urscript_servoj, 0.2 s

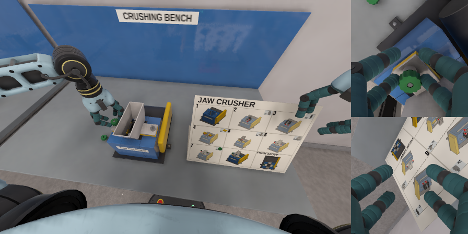R joints 144 81 -109 121 116 -115 15, 331 -332 314, 0 -1 -100, 87 49 0, 36, tips 19 -26 131, 19 26 131, -19 26 131, -19 -26 131. L joints -40 109 47 126 -75 86 5, 378 279 182, 0 0 -100, 72 -69 0, 19, tips 19 18 131, 19 -17 131, -19 -19 132, -19 21 132. Torso joints 638. Camera 126 6 550, 60 5 -79, 9 -100 0
servoj([2.5110, 1.4128, -1.8981, 2.1151, 2.0211, -2.0064, 0.2594]) # right
rq_move(172) # right
set_thumb([0.019, -0.026, 0.131]) # right
set_index([0.019, 0.026, 0.131]) # right
set_middle([-0.019, 0.026, 0.131]) # right
set_ring([-0.019, -0.026, 0.131]) # right
servoj([-0.6928, 1.8994, 0.8174, 2.1983, -1.3101, 1.5004, 0.0829]) # left
rq_move(212) # left
set_thumb([0.019, 0.018, 0.131]) # left
set_index([0.019, -0.017, 0.131]) # left
set_middle([-0.019, -0.019, 0.132]) # left
set_ring([-0.019, 0.021, 0.132]) # left
set_torso([0.638])

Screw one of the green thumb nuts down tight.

servoj([2.5113, 1.4119, -1.8978, 2.1147, 2.0219, -2.0067, 0.2600]) # right
rq_move(171) # right
set_thumb([0.019, -0.026, 0.132]) # right
servoj([-0.6835, 1.8883, 0.8098, 2.2038, -1.3131, 1.5063, 0.2104]) # left
rq_move(166) # left
set_thumb([0.019, 0.029, 0.131]) # left
set_index([0.019, -0.028, 0.131]) # left
set_middle([-0.019, -0.021, 0.129]) # left
set_ring([-0.019, 0.022, 0.129]) # left
